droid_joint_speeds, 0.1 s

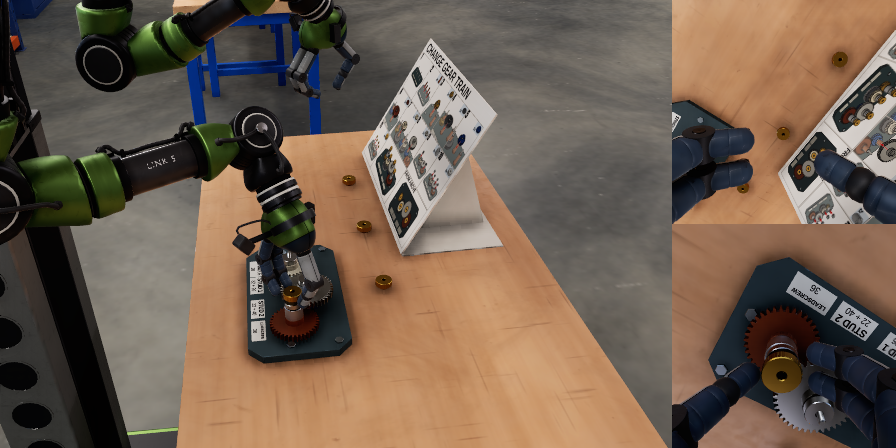R joints -29 -22 112 -39 -85 -97, 331 -160 85, -1 0 -100, -61 79 0, 33, tips 0 -26 145, 12 24 147, -12 24 146. L joints -11 -10 131 -26 -89 -145, 418 202 251, 0 0 -100, 85 52 0, 38, tips 0 28 130, 12 -27 130, -12 -27 131. Torso joints 845. Base. Camera 327 -951 698, 8 84 -53, 99 -10 -2

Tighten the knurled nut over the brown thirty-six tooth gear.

[0.37, -0.26, 0.16, 0.71, 1.25, -1.83, 0.74, 0.000, 0.000, 0.000, 0.000, 0.000, 0.000, 0.000, 0.000, 0.000, 0.00, 0.00, 0.00, 0.00, 0.00, 0.00, 0.70, 0.000, 0.000, 0.000, 0.000, 0.000, 0.000, 0.000, 0.000, 0.000, 0.000, 0.000, 0.000, 0.00]
